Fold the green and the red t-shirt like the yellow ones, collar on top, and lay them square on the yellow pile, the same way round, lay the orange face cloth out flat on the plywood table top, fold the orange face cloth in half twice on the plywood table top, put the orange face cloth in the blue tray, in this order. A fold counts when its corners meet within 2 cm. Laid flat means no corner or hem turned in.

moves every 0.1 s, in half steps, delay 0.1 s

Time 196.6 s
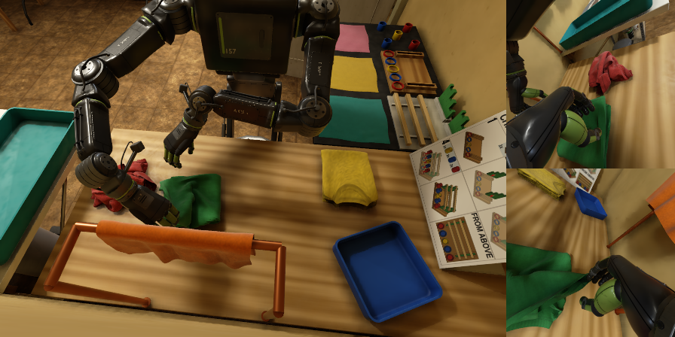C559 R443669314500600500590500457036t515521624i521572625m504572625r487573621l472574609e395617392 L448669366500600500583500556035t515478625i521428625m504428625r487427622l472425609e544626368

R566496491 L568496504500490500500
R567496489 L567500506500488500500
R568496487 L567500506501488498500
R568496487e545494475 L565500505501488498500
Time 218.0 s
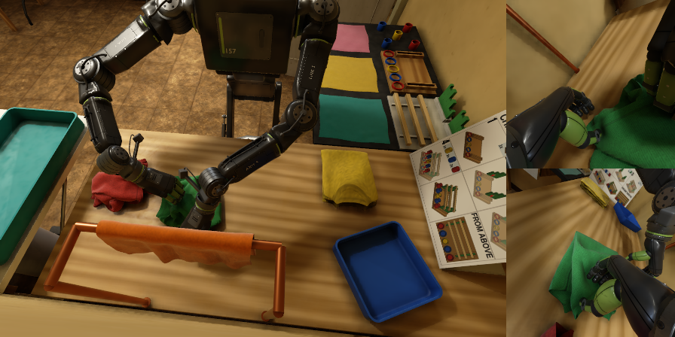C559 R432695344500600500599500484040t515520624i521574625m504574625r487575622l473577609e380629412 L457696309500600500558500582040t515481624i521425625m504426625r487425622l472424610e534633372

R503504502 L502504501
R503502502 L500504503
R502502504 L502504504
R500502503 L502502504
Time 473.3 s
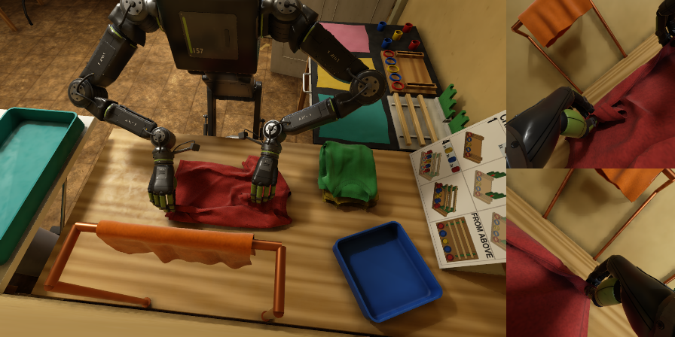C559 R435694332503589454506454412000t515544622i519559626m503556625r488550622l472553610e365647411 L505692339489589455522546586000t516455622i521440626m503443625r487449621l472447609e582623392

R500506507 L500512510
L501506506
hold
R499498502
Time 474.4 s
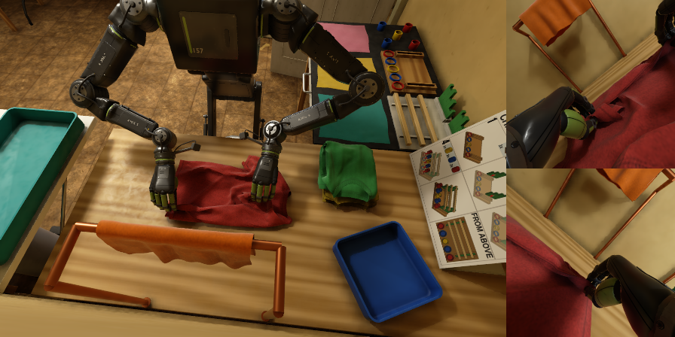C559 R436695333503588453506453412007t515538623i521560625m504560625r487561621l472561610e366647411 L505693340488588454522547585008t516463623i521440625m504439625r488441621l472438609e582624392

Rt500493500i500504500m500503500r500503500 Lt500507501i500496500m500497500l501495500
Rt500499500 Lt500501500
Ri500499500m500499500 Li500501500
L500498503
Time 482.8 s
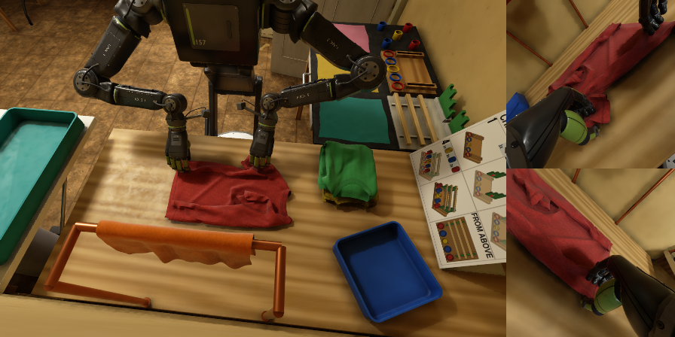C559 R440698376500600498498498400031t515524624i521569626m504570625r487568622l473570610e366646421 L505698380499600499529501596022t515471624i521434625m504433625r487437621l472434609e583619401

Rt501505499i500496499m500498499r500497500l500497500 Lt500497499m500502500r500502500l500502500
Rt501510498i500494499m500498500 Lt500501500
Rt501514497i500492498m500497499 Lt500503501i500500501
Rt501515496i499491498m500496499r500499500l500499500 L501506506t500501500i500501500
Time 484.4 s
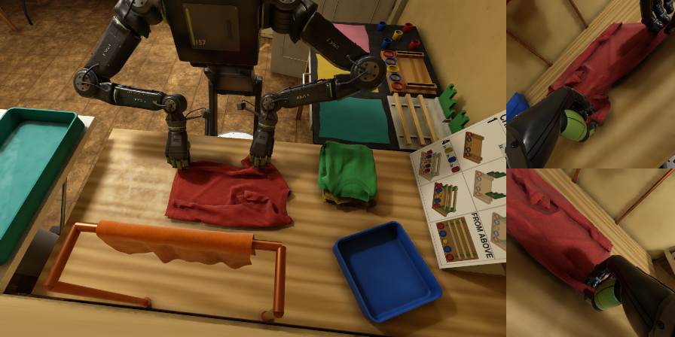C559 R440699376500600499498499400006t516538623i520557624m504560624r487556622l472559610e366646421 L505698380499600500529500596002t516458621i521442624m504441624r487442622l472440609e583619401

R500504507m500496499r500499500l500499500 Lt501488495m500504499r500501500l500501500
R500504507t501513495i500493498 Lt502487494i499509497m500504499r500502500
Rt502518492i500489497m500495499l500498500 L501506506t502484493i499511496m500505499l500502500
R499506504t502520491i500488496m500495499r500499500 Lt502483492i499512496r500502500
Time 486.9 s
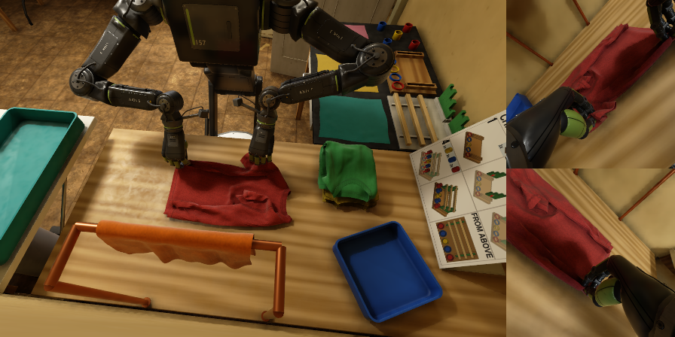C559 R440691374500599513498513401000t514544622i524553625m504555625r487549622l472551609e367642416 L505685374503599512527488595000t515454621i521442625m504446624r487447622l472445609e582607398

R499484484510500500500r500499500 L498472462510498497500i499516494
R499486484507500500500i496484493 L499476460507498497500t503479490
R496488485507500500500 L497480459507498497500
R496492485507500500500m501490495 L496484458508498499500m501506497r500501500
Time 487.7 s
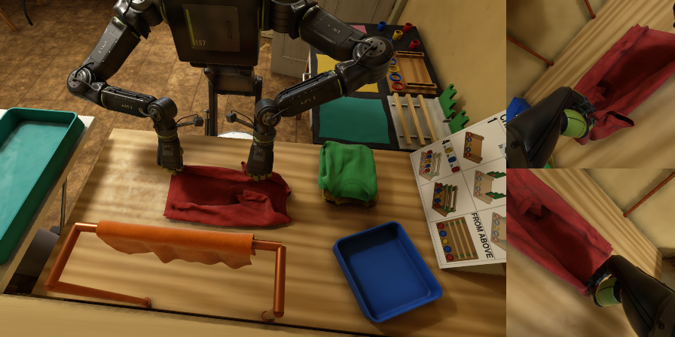C559 R439688366500597526498526403000t509544622i517554625m504557626r487548622l473550609e369638411 L504680355506597525523475594000t516454621i522442625m504445625r487448622l472447609e575601392

R499504484506500499500 L499508457506498499500
R497506483506500499500 L499512460506498499500
R496506485506500499500 L499516460504498498500
R497504488504500501500m500488494 L499514467504498498500
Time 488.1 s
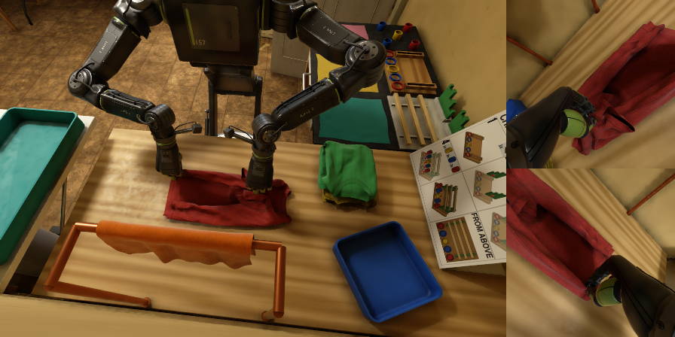C559 R438690362501595530498530405000t510545622i517554625m504557627r487547622l473549609e371638410 L504683345507595529521470593000t516454621i522442625m504446625r487449622l472447609e570601388

R497506493 L497508476
R500504497502500501500 L498504489
L500500497500500500500
hold
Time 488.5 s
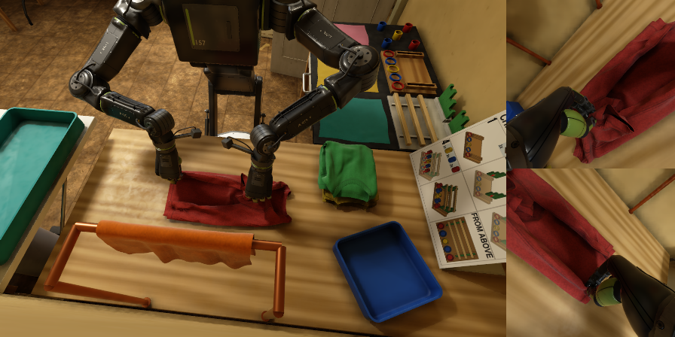C559 R438691361500595532498532405000t509545622i517554625m503557626r487547622l473549609e372638409 L503684342507595531521469593000t516454621i522442625m504446625r487449622l472447609e568603386

hold
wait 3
L499498504
hold
hold
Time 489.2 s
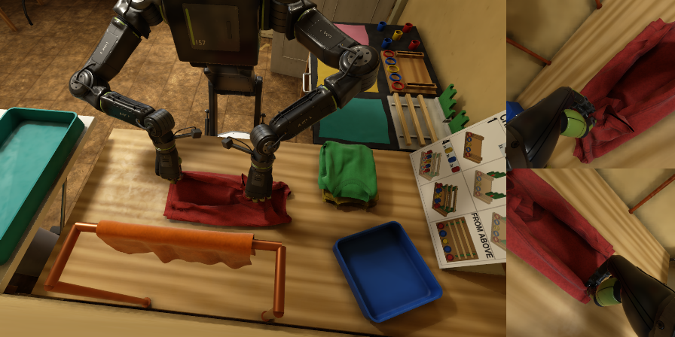C559 R438691361500595532498532405000t509545622i517554625m503557626r487547622l473549609e372638409 L503684342507595531521469593000t516454621i522442625m504446625r487449622l472447609e568603386

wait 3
R500498500 L500500497
R501500496501500498500 L500504493
R500502490 L499508484501498498500
R498504489 L498510479
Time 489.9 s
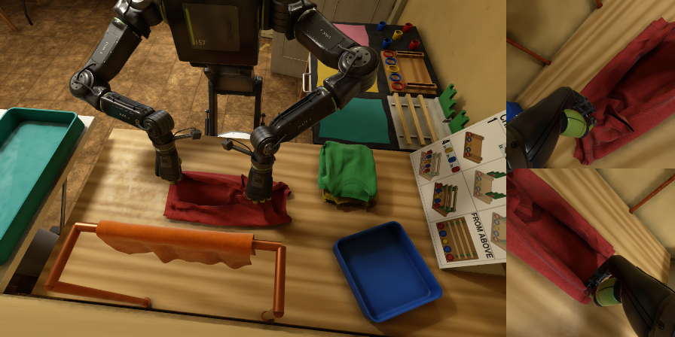C559 R438691360501595533498533405000t509545622i517554625m503557626r487547622l473549609e373638409 L503686340507595531520468593000t516454621i522442625m504446625r487449622l472447609e566603386

R498504489 L497512480503500500500
R500506490501500498500 L497516483
R500508493 L498518486
R499510494502500501500 L499518487500500500500
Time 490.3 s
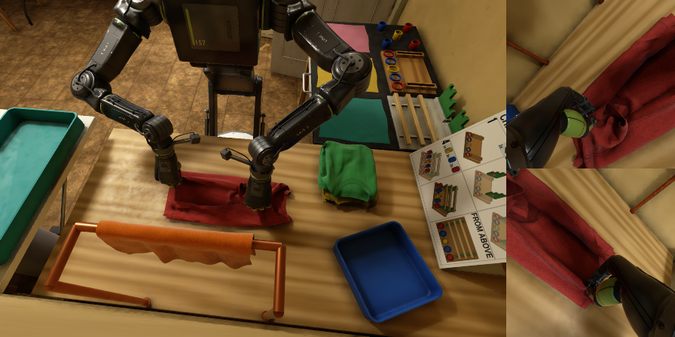C559 R438693357502594533498533406000t509545622i517554625m503557626r487547622l473549609e373639408 L503689336507594532520467592000t516454621i522442625m504446625r487449622l472447609e563606384

R501508496502500501500 L499516492
R500506497 L499512494501500498500
L500504497
R499500502
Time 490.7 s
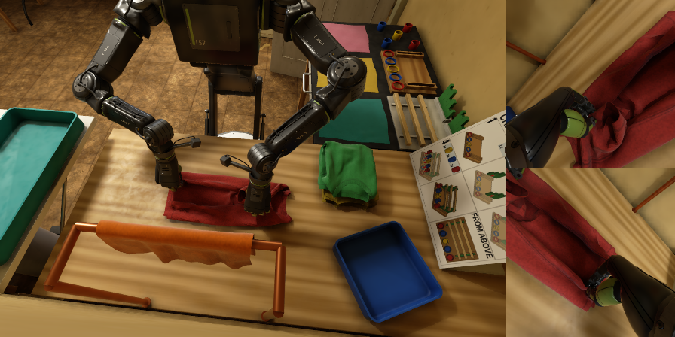C559 R438695356501594534498534406000t509545622i517554625m503557626r487547622l473549609e374639408 L503692334508594533520466592000t516454621i522442625m504446625r487449622l472447609e561608383

hold
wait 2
Rt508521490i503484493m501490495r500502500l499502501 Lt502482491i498515494m500506497r500499500l500499500
R500498503t507508497i503492497m501496497r500507500l499506501 L498498503500500503500t501496498i498507497m500500499r500494500l500495500
Rt505487502i503509500m501509499r500515500l499517501 Lt499513502i499495499m500491500r500490500l500489500
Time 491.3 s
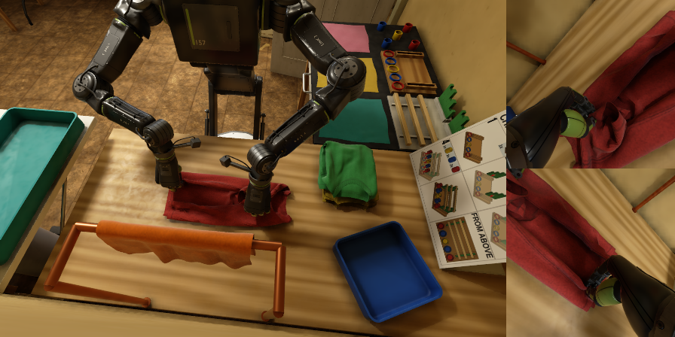C559 R438695356501594534498534406000t512545622i522553625m503556626r487549622l472552609e375639408 L502692334507594533520466592000t516454621i522442625m504445624r487448622l472445609e561608383

R500496503502500501500t503482502i499512499m501511499r500517500l499517500 L498496503t499518503i499493500m500489501r500486500
Rt504479503i499515500m501512500l501513500 Lt500520503i499491501m500489501r500492500l500493500
Rt501488501i500509500m500506500r500508500l501506499 Lt500510502i500495501m500495501r500494500l501494500
Rt500496500i500503500m500502500r500503500 Lt500503500m500499500r500498500
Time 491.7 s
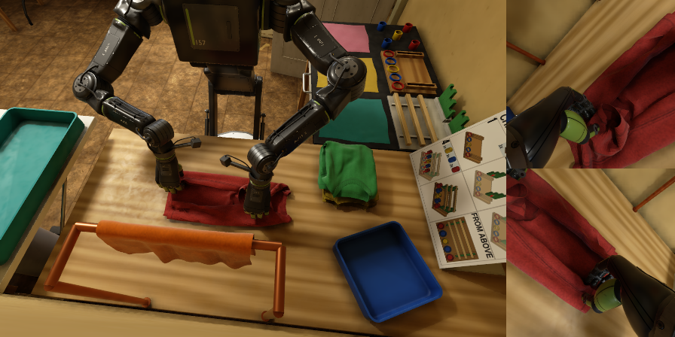C559 R438695356501594535498535406028t515525625i521568625m504568625r487566622l472569610e375639407 L502692334507594534520466592024t515473624i521434625m504434625r487435622l472435609e561608383

Rt500501500 Lt500499500
Ri500499500l500501500
Rt500501500
R500498500 L500498500
R499498494498500499500 L500498493
R500498486e500492493 L499498484
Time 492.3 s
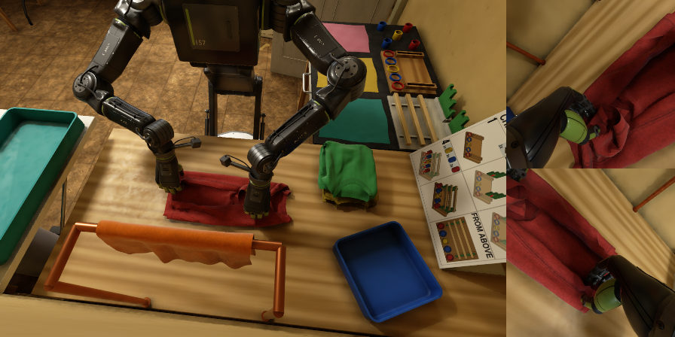C559 R438695356501594535498535406026t515526624i521567625m504568625r487568622l472570609e375639407 L502692334507594534520466592023t515472624i521434625m504434625r487434622l473432609e561608383

R499496477496500499500 L497494473497500500500e481498492
R497490473493500500500 L496488468494500501500
R497476480490500500500 L499474474492498501500
R497464493490500500500 L500466490490500500500
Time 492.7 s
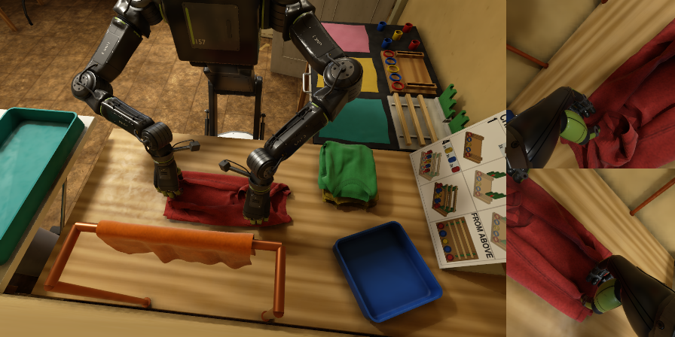C559 R438694351501595531498531405026t515526624i521567625m504568625r487568622l472570609e375636406 L501690327506595531520468593023t515472624i521434625m504434625r487434622l473432609e558607382

R498454499490500500500 L501456496490500500500
R499458502492500501500 L498458499492500501500
R499466502494500501500 L500468500493500503500
R499476502 L502478501
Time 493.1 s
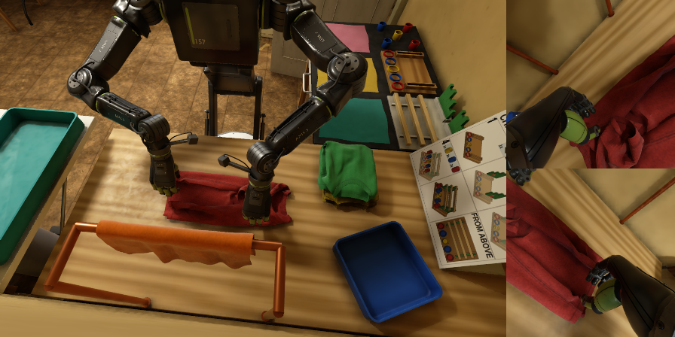C559 R437685350501597525498525403026t515526624i521567625m504568625r487568622l472570609e374634406 L501682326505597525521475595023t515472624i521434625m504434625r487434622l473432609e561604383

L500486503
hold
R500498503498500499500
hold
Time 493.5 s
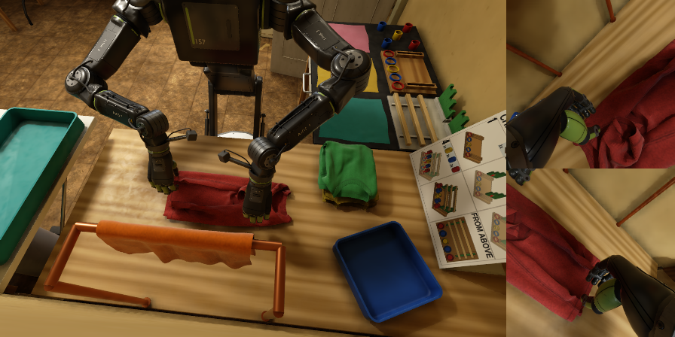C559 R437683350501597524498524403026t515526624i521567625m504568625r487568622l472570609e373633406 L501680326505597524521475595023t515472624i521434625m504434625r487434622l473432609e562603383

hold
R500496500500498500500t500499500i500501500m500501500r500501500l500501500 L499500512496502499500t500502500i500498500m500498500r500497500l500498500
R498492496499496502500t500497500i500503500m500503500r500503500l500503500 L497500525492502501500t500506500i500494500m500494500r500494500l500494500
R497490493496494502500 L498498538489504502500t500507500i500493500m500493500r500493500l500493500
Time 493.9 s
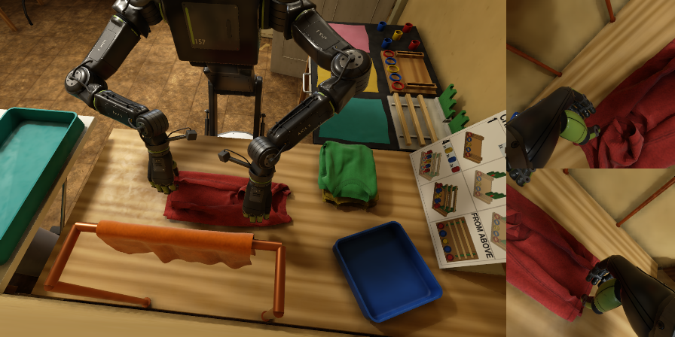C559 R437683349501597524499524403027t515526624i521568625m504568625r487568622l472570609e373633406 L501681327505597522521477595024t515473624i521433625m504433625r487433622l473431609e564603384

R497490493494492501500t500496500i500504500m500503500r500504500l500504500 L498498548486506502500t500505500i500495500m500495500
R496490492496488499500 L497498552485506504500t500506500i500495500m500495500r500494500l500494500
R495488489494486498500 L496500554487504505500t500505500i500496500m500496500
R494490488493486500500m500501500 L494502553488502503500i500496500m500496500
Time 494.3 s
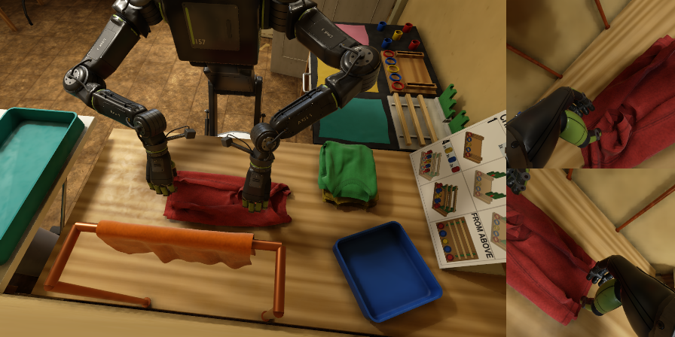C559 R437681347499598520506520402035t515522624i521572625m504572625r487572622l472574609e372632406 L501681337503599511525488596039t515480624i521426625m504426625r487425622l473423609e571604389

R495490487493486500500 L496504551489502502500e521506515
R495492487493486500500 L495510548489500502500e518510513
R494492488494484498500 L495518545490500503500e510520510
R492492487494480498500 L496530534493500503500
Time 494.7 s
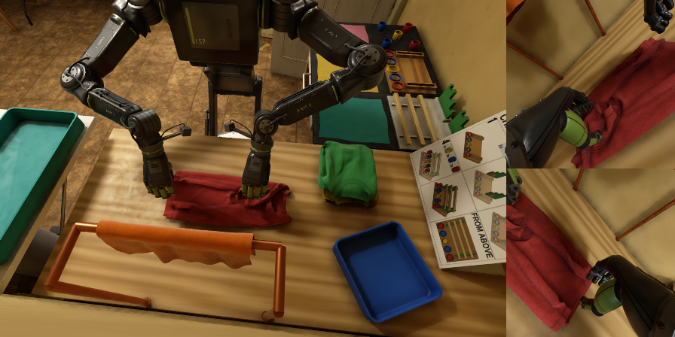C559 R435679344497599515517515403036t515522624i521572625m504572625r487573622l472575609e370631407 L500683347501600502526497596045t515483624i521423625m504423625r487423622l473421609e575607392

R492492484492478497500 L497536518
R493496483492478497500 L497538500
R494498484492476497500 L497532483
R496498485492478497500 L498518469
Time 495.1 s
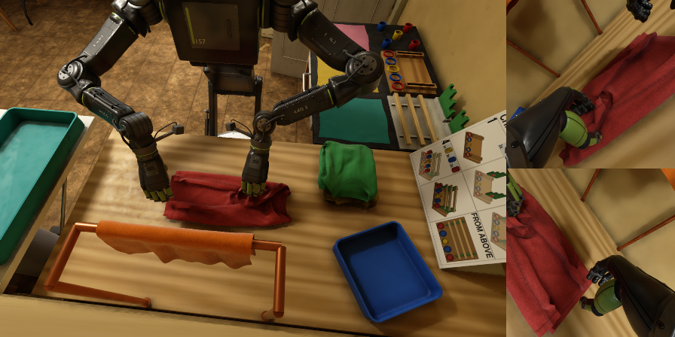C559 R434679340497599509533510406036t515522624i521572625m504572625r487573622l472575609e368630408 L499691349500600500526500596045t515483624i521423625m504423625r487423622l473421609e574612391

R495498487494482498500 L499506460
R494498488496484499500 L500500456e480496486
R497496488495484497500 L498496454497500500500e479494485
R495498489495484497500 L495496455e477496484
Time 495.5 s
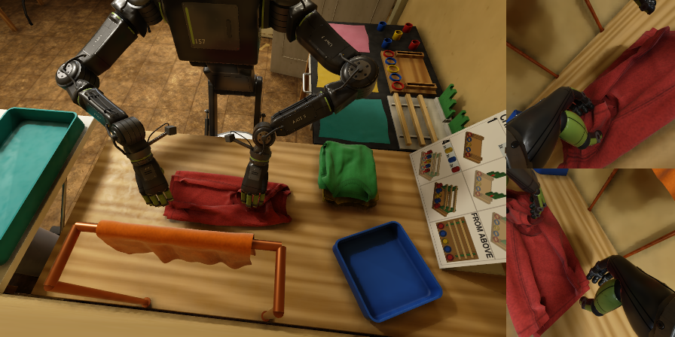C559 R433679336497600505547506412036t515522624i521572625m504572625r487573622l472575609e368629408 L499693339500600500526500596045t515483624i521423625m504423625r487423622l473421609e570612389

R493500490497482498500 L495498455e477496484
R492498487497480498500 L495498455
R495496487497480498500 L497496456
R497498488497480498500 L498482464
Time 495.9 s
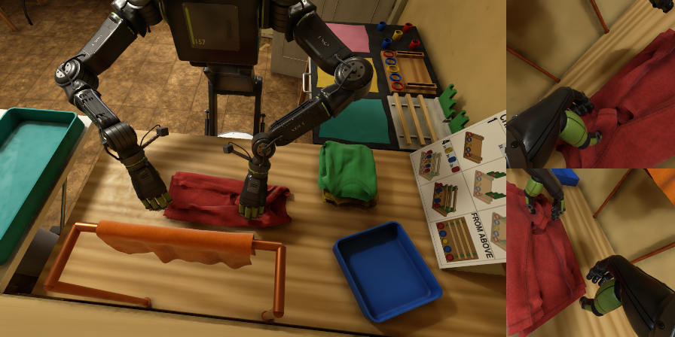C559 R432679333498600502559503419036t515522624i521572625m504572625r487573622l472575609e368629408 L498693329500600500526500596045t515483624i521423625m504423625r487423622l473421609e565611386

R497498488497478498500 L499468474
R495498489498482499500 L498456486500500500500
R497498490498486499500 L500454493
R499500494498490499500 L500460497
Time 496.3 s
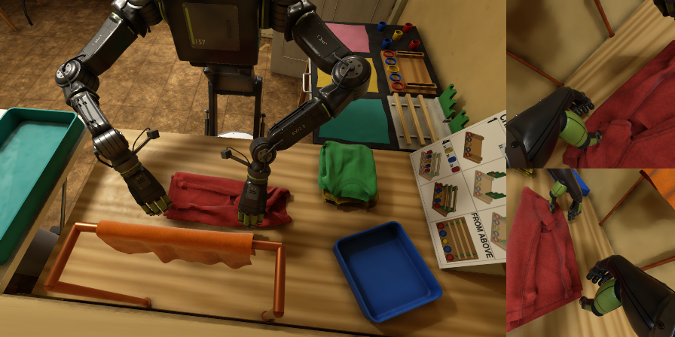C559 R431679330499600500570501428036t515522624i521572625m504572625r487573622l472575609e369629407 L497686324500600500526500596045t515483624i521423625m504423625r487423622l473421609e565607385

R501500498500494500500 L498470499e495482497
R500498503500496500500 Le497486498
L499494502
hold
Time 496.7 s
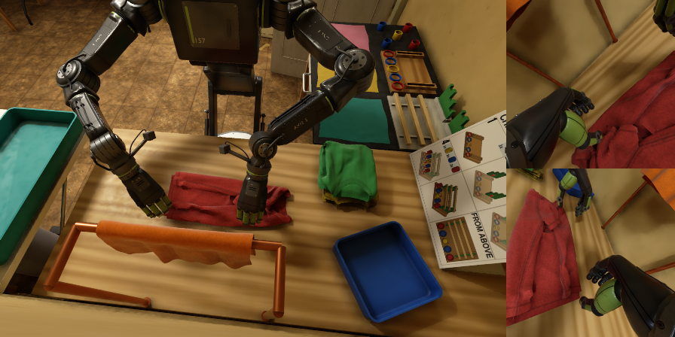C559 R431679329500600500573500432036t515522624i521572625m504572625r487573622l472575609e369629407 L497681323500600500526500596045t515483624i521423625m504423625r487423622l473421609e565604385

hold
hold
hold
R500500503
hold
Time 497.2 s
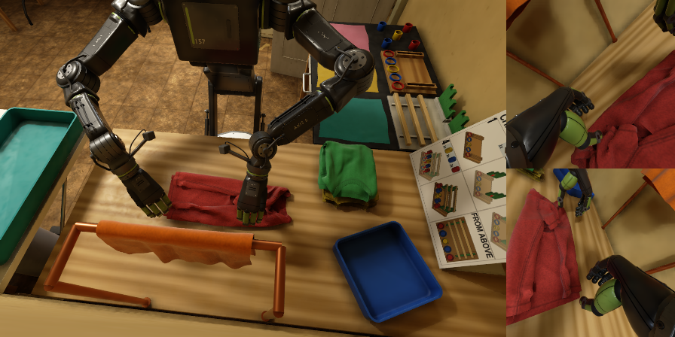C559 R431679329500600500573500432036t515522624i521572625m504572625r487573622l472575609e369629407 L497681323500600500526500596045t515483624i521423625m504423625r487423622l473421609e565604385

hold
hold
L505496511t500501500i500499500m500499500r500498500l500498500
L509494519t500504500i500496500m500497500r500496500l500496500
L515494528500498500500
